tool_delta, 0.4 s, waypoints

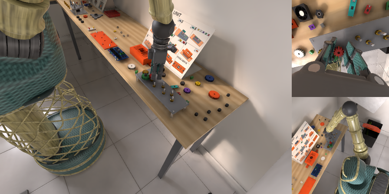R 85 472 570, 0 100 -1, 7 -1 -100, 32. Base. Camera 568, 5 75 66, 100 -7 0

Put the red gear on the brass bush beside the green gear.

R500500514500500500468 B500500500
